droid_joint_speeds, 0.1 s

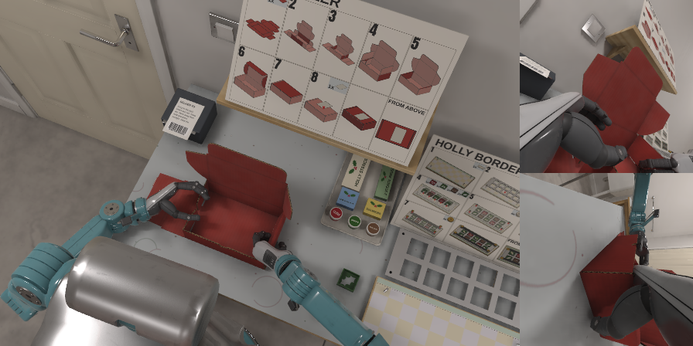R joints 38 49 -74 123 22 -36 -24, 391 -81 880, 63 5 -77, -7 100 2, 26, tips 15 27 125, 21 68 126, 5 67 125. L joints -12 26 -9 102 128 -37 -30, 378 127 935, 8 -99 -10, -98 -6 -19, 42, tips 20 -20 125, 21 -76 125, 5 -79 125. Torso joints 360. Base. Camera 24 -215 2281, 35 17 -92, 44 -90 0

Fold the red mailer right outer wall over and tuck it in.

[0.01, -0.08, 0.04, 0.16, -0.34, -0.42, -0.04, 0.48, 0.000, -0.046, 0.000, 0.003, 0.064, -0.013, -0.005, 0.053, 0.000, -0.02, 0.00, 0.00, 0.02, 0.00, 0.00, -0.01, 0.53, 0.000, 0.000, 0.000, 0.000, 0.000, 0.000, 0.000, 0.000, 0.000, 0.001, 0.000, 0.000, 0.00]
